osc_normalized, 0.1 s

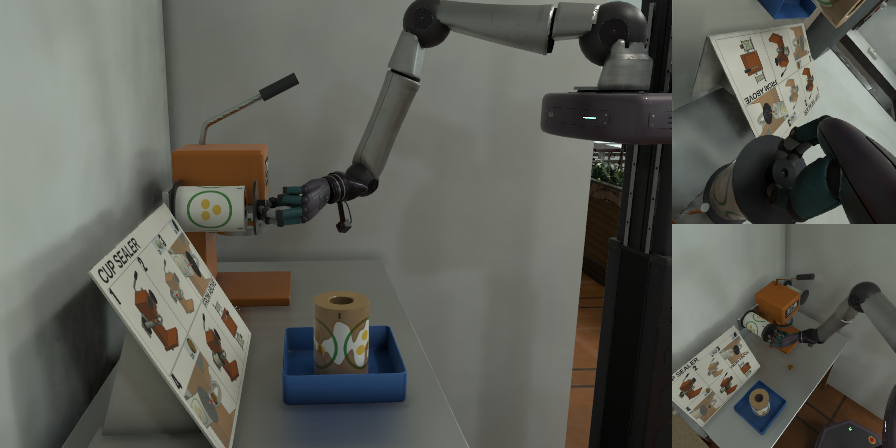R 687 -185 233, 99 -17 0, 17 96 -24, 25, tips 15 28 124, 24 67 125, 6 69 125, -10 43 56, -22 42 51. Base. Camera 836 1015 476, -23 -95 -22, -97 24 0

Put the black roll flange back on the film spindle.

[0.026, -0.010, -0.001, 0.000, 0.000, 0.000, 0.80, 0.000, 0.000, 0.000, 0.000, 0.000, 0.000, 0.000, 0.000, 0.000, 0.000, 0.000, 0.000, 0.000, 0.000, 0.000, 0.000, 0.000, 0.000]
